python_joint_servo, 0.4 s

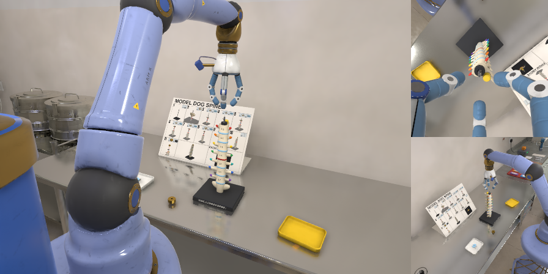R joints 3 26 -27 69 11 88 -26, 522 -176 352, 0 0 -100, 100 -5 0, 43, tips 0 -30 147, 25 15 146, -26 15 147. Torso joints 530. Base. Camera -270 -190 525, 93 8 -35, 10 -99 4
arm.servo_j([0.061, 0.450, -0.473, 1.201, 0.198, 1.537, -0.450])
arm.gripper.move(0.043)
arm.move_thumb(0.000, -0.030, 0.147)
arm.move_index(0.025, 0.015, 0.146)
arm.move_middle(-0.026, 0.015, 0.147)
torso.move(0.530)
base.move(0.000, 0.000, 0.000)

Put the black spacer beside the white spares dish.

arm.servo_j([0.064, 0.468, -0.489, 1.208, 0.214, 1.517, -0.366])
